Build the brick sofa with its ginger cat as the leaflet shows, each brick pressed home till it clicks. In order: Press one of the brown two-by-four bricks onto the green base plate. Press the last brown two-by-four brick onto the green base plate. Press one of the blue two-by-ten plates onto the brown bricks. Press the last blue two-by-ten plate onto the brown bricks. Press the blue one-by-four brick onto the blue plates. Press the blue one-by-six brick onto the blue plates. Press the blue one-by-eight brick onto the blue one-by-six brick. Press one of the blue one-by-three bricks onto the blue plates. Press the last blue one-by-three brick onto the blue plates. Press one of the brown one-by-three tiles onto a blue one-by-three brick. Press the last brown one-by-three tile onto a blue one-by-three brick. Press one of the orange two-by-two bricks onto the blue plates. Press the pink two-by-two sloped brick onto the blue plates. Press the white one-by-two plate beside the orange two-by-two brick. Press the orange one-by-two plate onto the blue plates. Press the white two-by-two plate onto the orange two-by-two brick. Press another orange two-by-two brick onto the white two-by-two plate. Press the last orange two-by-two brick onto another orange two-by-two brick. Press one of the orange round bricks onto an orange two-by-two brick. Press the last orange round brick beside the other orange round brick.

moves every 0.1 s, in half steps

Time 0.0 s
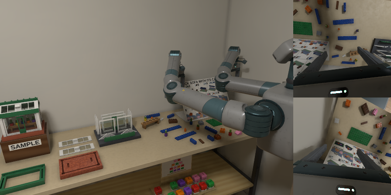C521 R651637653500600500419500442128e615605585 L541635609500600500419500442128e532601531

R501498498 L501498498
L505486495500498500500
L513470491500494500500e502476499
L529452473e490460485
L541442449500500500500e477450473
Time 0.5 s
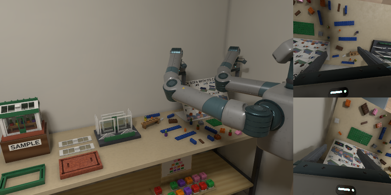C521 R651637653500600500419500442128e615605585 L544629607500600500420500440128e532597530

L545452438500506500500e468456460
L536472440e468466460
L521490454e475482470
Le488494484
L505498491
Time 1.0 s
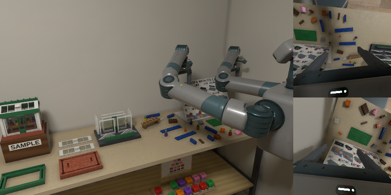C521 R651637653500600500419500442128e615605585 L549625597500600500419500442128e525590523

R502500499
hold
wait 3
L503498497
hold
hold
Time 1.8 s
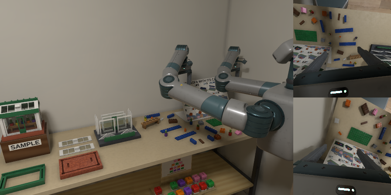C521 R651637653500600500419500442128e615605585 L550625597500600500419500442128e525590523

hold
B500501501
B502506505
B506516511
L497498495 B511527519
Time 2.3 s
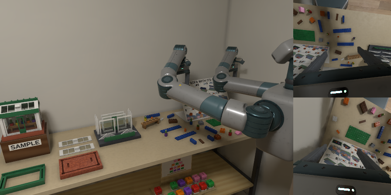C521 R643637652499600500420499440128e610605583 L544624593499600500420499440128e521590519

B514538526
B516546532
B518553537
B520558541
B521561543
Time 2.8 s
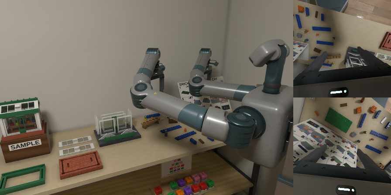C521 R591637638500600500429500430128e571605567 L500624566500600500429500430128e491590493

B521562544
B521561544
B520558542
B519553538
B516546532
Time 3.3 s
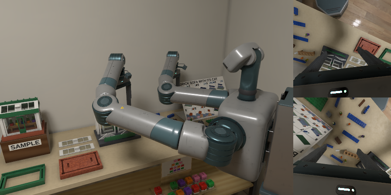C521 R534637613501600500441500420128e525605540 L455624529500600500441500420128e457590454

B513537527
B510528520
B507517512
L505498504
hold
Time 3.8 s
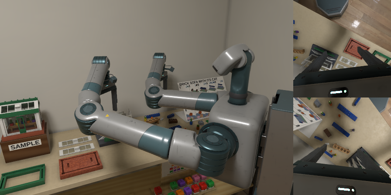C521 R517637604501600500445500417128e508605528 L442625515500600500445500417128e446590437

hold
hold
hold
hold
hold
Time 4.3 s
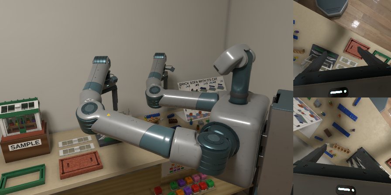C521 R517637604500600500445500417128e508605528 L442625515500600500445500417128e446590437

hold
R504500501500500500460 L504494499
R511508505500494500460e501494502 L502478499e505478504
R521520512500486500460e501484502 L502460499e509456498
R539542524500476500500e502478507 L502448499e513438499
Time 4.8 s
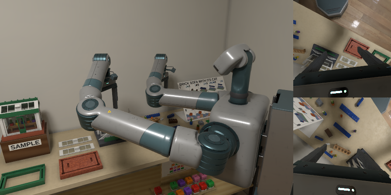C521 R519639606500600500449500414128e508604528 L443620516500600500445500417128e447586437

R553562534500470500500e505498518 L502446499e515438500
R562580538500464500500 L502462499e512458501
R563588541502462501460 L502480501
R562592538502460501464
R560590536500460500500
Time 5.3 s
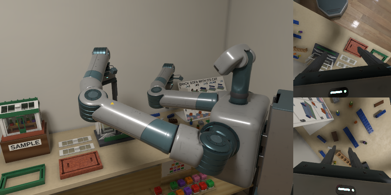C521 R531656614500600499473499404052e510608534 L443614516500600500445500417128e449578437

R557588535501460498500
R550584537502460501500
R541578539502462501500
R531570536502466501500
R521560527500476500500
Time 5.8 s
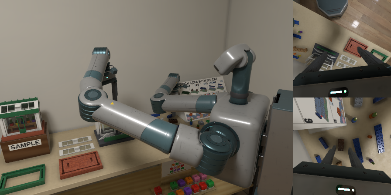C521 R541675622500600499503499400052e514621543 L443614516500600500445500417128e449578437

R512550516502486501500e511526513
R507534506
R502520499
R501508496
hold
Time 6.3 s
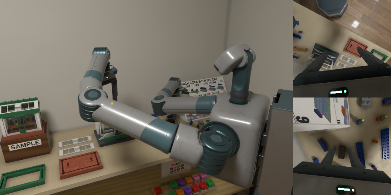C521 R543683624500600500509500400052e516625545 L443614516500600500445500417128e448578437

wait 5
R501496498 L501498496
hold
hold
R497482497500498500500
R487466496500494500500
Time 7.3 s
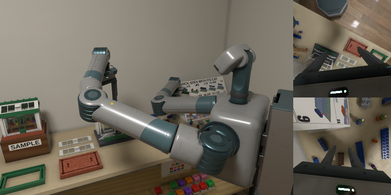C521 R542683624500600500509500400052e516624544 L443614516500600500445500417128e448578436

R462452493500488500500
R441454489500484500500
R429476486500482500500
R431506487500484500500
R451528490500488500500
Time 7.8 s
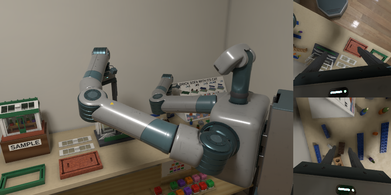C521 R529677622500600500522500402052e513620540 L443614515500600500445500417128e448578436

R474536497
R492530498
R499518498
R501508498
hold
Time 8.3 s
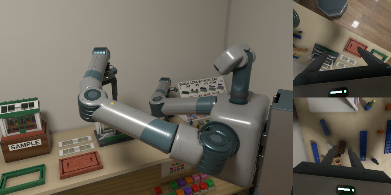C521 R526682622500600500523500403052e513624538 L443614516500600500445500417128e448578436

hold
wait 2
R501512498
R501528498
R499536498
R500532500
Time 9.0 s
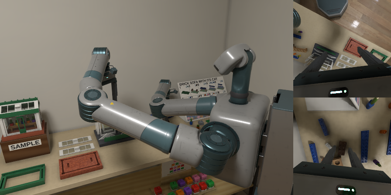C521 R526687622500600500523500403052e513626538 L443614515500600500445500417128e448578436

R500524500
R502516499
R501508498
hold
hold
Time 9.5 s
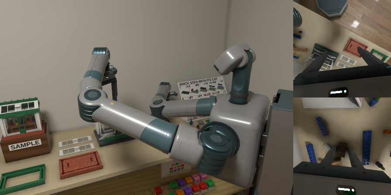C521 R526691622500600500523500403052e514629538 L443614516500600500445500417128e448578436

R502498499500500500460
R502498499500500500460
R502496499500500500466
hold
hold
hold
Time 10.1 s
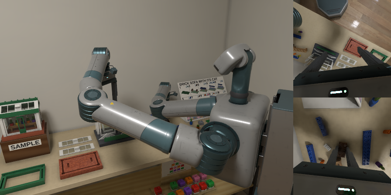C521 R526690622500600500523500403030e514628538 L443614516500600500445500417128e448578436

R502478499
R507454498500502500500e496474505
R529430494500514500500e495460509
R557420489500528500500e497456512
R580422488500538500500
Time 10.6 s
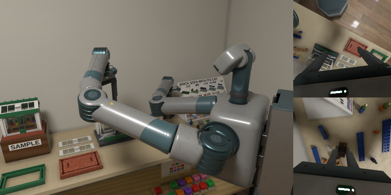C521 R530680621500600500516500401030e513622539 L443614516500600500445500417128e448578436

R589432486500542500500
R594442485498544499500
R594448485498546499500
R598452486498546499500e512472532
R599460489499544498500e512452532
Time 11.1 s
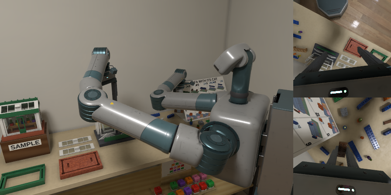C521 R553666618499600500478500402030e514616544 L443614516500600500445500417128e448578436

R603468490499544498500e514450537
R606478493499544498500
R609492496500546500500
R612502501500544500500
R613518503500544500500
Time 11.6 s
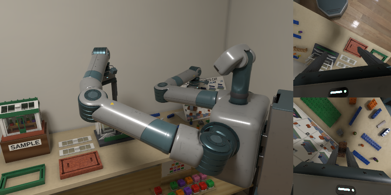C521 R577664618499600500446500416030e520609555 L443614516500600500445500417128e449578436

R611528505499544498500
R605534503499546498500
R599538503501546498500
R595542502500544500500
R591544501500544500500
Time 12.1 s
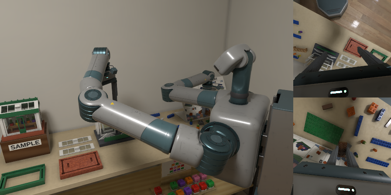C521 R600673619500600499420499440030e531614570 L443614516500600500445500417128e448578436

R585546501500542500500
R579546502501540498500
R560546500502530499500
R542544499502520499500
R521534498502510499500
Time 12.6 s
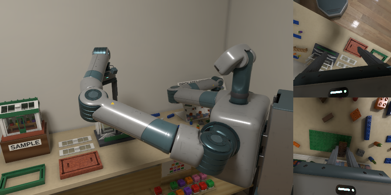C521 R614684619500600500408500462030e541621579 L443614516500600500445500417128e448578436

R509520498
R502508499500502500500
R501504498
R501500496
hold
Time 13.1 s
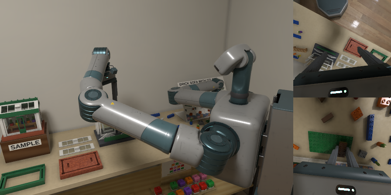C521 R615686620500600500407500463030e541623579 L443614516500600500445500417128e448578436

hold
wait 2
R495500488500498500500
R491502479
R493504481500498500500
R497506489
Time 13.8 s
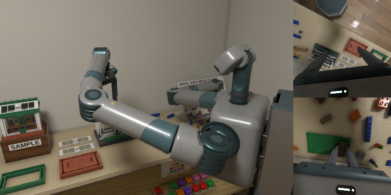C521 R614686618500600500407500462030e540624578 L443614516500600500445500417128e448578436

R499508496
R501508498
hold
hold
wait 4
R498498499
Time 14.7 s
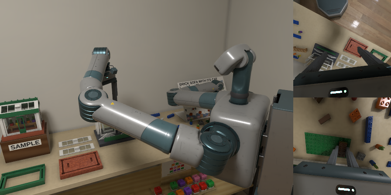C521 R614688617500600500407500462030e540625578 L443614516500600500445500417128e448578437

R498500501
hold
R500504500
R500508500
R501514498
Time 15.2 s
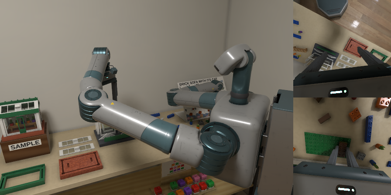C521 R613688617500600500407500462030e540625577 L443614515500600500445500417128e449578437

R501520498
R501524498
R501528498
R500528500
R501522498
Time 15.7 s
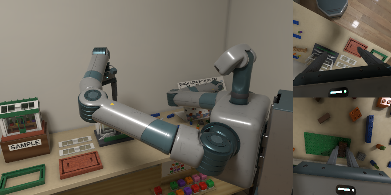C521 R613689617500600500407500462030e540626577 L443614515500600500445500417128e448578437

R501510498
R501500498
R501496498
hold
hold
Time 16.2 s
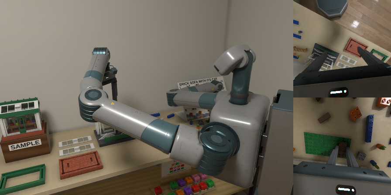C521 R613689618500600500407500462030e539626577 L443615516500600500445500417128e449578437

hold
hold
R501498498500500500514
R501498498500500500509
hold
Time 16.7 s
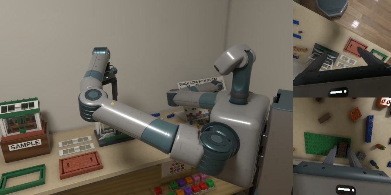C521 R613689618500600500408500462039e540626577 L443614516500600500445500417128e449578436

hold
R501494498
R501478498
R505458497
R535444500500506500500
